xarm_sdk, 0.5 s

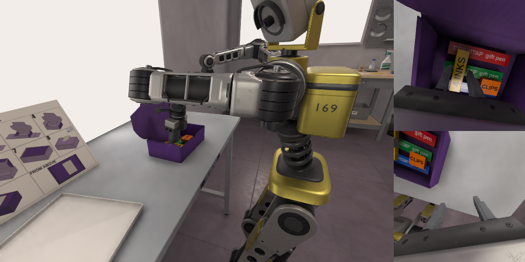R 409 -261 164, 1 1 -100, 60 -80 0, 64. L 461 -6 51, 21 1 -98, 3 -100 0, 36. Base. Camera 10 643 438, 42 -82 -40, -90 -44 -3
right.set_servo_cartesian([409.0, -261.0, 163.8, -179.9, -0.5, 37.1])
right.set_gripper_position(496)
left.set_servo_cartesian([461.4, -5.6, 50.7, -179.8, -12.2, 1.5])
left.set_gripper_position(276)
base.move(0.0, 0.0, 0.0)

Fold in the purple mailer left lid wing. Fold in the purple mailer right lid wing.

right.set_servo_cartesian([441.9, -245.3, 194.7, -178.2, -4.7, 53.9])
left.set_servo_cartesian([467.4, 21.0, 137.3, -180.2, -11.6, -14.9])
left.set_gripper_position(345)
